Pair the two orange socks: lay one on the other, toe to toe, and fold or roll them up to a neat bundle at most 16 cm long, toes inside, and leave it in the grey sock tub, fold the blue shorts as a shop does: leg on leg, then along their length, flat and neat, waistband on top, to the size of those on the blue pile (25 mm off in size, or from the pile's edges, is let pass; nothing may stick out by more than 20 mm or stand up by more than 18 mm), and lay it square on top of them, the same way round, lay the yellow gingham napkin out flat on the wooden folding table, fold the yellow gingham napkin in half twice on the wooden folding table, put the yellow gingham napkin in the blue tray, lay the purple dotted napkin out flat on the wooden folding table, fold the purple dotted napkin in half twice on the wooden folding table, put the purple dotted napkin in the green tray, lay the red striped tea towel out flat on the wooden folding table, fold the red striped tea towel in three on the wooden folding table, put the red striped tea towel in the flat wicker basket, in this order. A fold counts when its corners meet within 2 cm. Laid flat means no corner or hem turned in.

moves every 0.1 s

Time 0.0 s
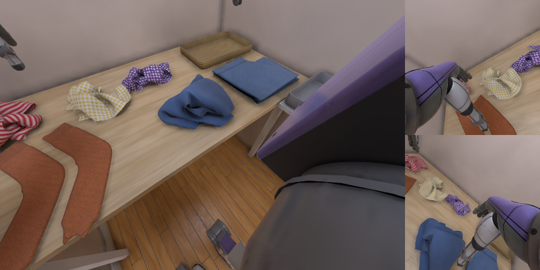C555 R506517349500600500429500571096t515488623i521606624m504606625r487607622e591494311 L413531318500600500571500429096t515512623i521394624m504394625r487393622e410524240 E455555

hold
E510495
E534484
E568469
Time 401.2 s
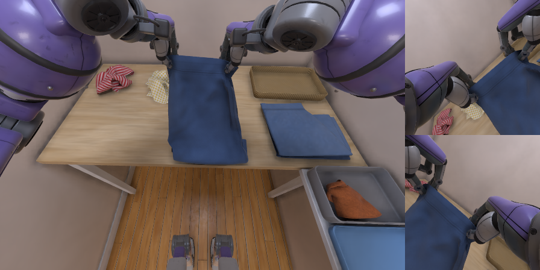C557 R517553339484596524479473594001t516539623i524555625m506554625r490543556e599538286 L480550339501597523475523406000t516459623i525446626m505448624r490457556e411549289 E500557

R503476499 L503475500
R502486500501500501500 L501485500501500501500
hold
hold
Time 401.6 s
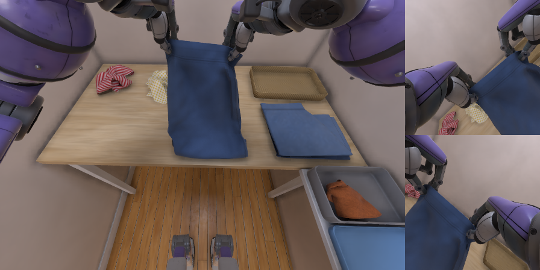C557 R518546339483595526479471593001t516539623i524555625m506554625r490543556e600535286 L480543339500597525474524406000t516459623i525446626m505448624r490457556e413544292 E500557

hold
hold
B499500500
B492500500
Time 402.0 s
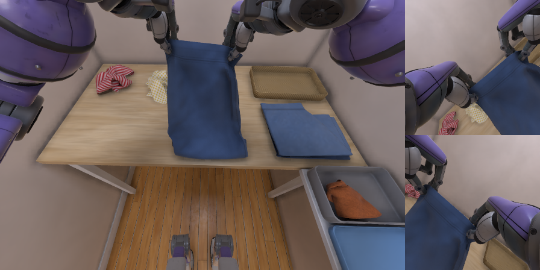C557 R518546339482595526479471593001t516539623i524555625m506554625r490543556e600535286 L480543339500597525474524406000t516459623i525446626m505448624r490457556e413544291 E500557

B481500500
R500498497 B468501500
B457501500
B447501500
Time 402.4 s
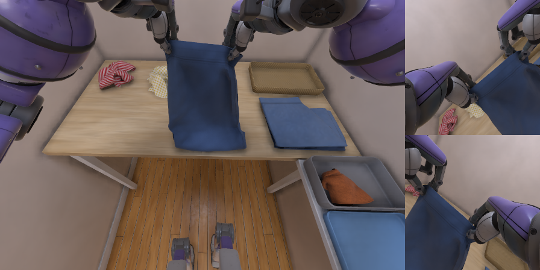C557 R517546339482595525479471594001t516539623i524555625m506554625r490543556e600535286 L480543339500597525474524406000t516459623i525446626m505448624r490457556e413544291 E500557

B440501500
B437501500
B435502500
B437502500
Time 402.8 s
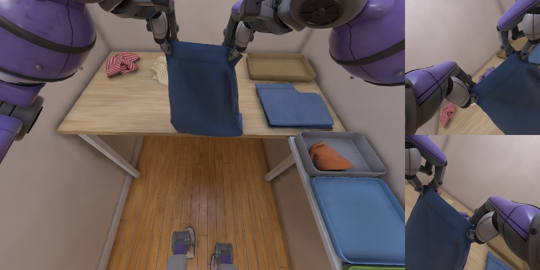C557 R517546339482595526479471593001t516539623i524555625m506554625r490543556e600535286 L480543339500597525474524406000t516459623i525446626m505448624r490457556e413545291 E500557

B442501500
R501501502 B448501500
B457501500
B469501500
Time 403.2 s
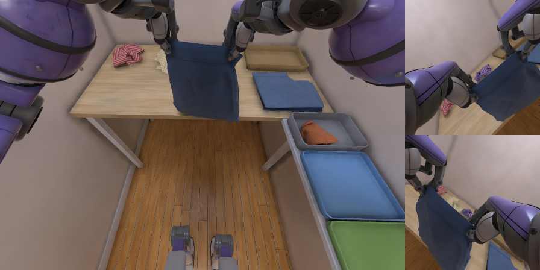C557 R517546339482595526479471593001t516539623i524555625m506554625r490543556e600535287 L480543339500597526474525407000t516459623i525446626m505448624r490457556e413545292 E500557

B480500500
hold
hold
hold
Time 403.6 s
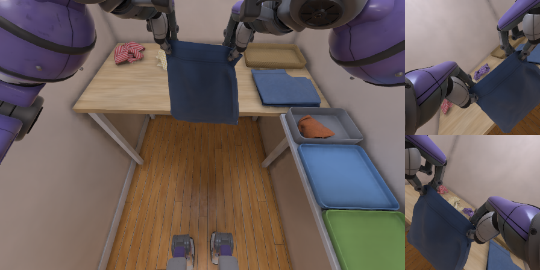C557 R518546339482595526479471593001t516539623i524555625m506554625r490543556e600535287 L480543339500597526474525406000t516459623i525446626m505448624r490457556e413545292 E500557

hold
hold
hold
hold
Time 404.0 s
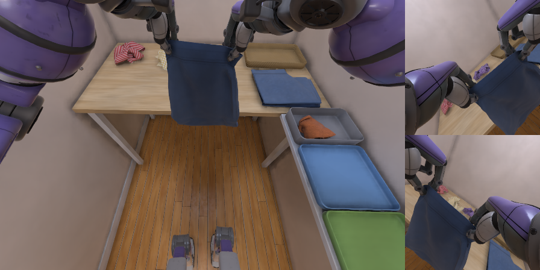C557 R518546339482595526479471593001t516539623i524555625m506554625r490543556e600535287 L480543339500597525474524406000t516459623i525446626m505448624r490457556e413545292 E500557

hold
R500500500 L500500500
hold
hold
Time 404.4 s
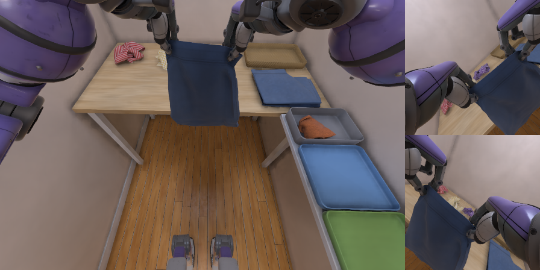C557 R517546339483595526479471593001t516539623i524555625m506554625r490543556e600535286 L481543339500597525474524406000t516459623i525446626m505448624r490457556e413545292 E500557

hold
hold
hold
hold
